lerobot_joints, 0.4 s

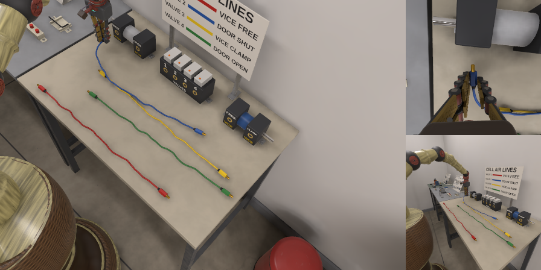R joints -2 51 13 56 1 60 18, 809 29 69, 0 1 -100, -29 -96 -1, 15. Torso joints 248. Base. Camera -144 -573 1115, 52 6 -85, 28 -95 10
{"j1.pos": -1.9, "j2.pos": 51.2, "j3.pos": 12.8, "j4.pos": 55.8, "j5.pos": 0.6, "j6.pos": 60.1, "j7.pos": 18.2, "grip.pos": 12, "t1.pos": 248.5, "forward.pos": 0.0, "left.pos": 0.0, "turn_left.pos": 0.0}

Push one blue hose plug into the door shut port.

{"j1.pos": -1.7, "j2.pos": 56.5, "j3.pos": 10.5, "j4.pos": 50.0, "j5.pos": 0.4, "j6.pos": 62.6, "j7.pos": 26.1, "grip.pos": 0, "t1.pos": 248.5, "forward.pos": -0.1, "left.pos": 0.0, "turn_left.pos": 0.0}
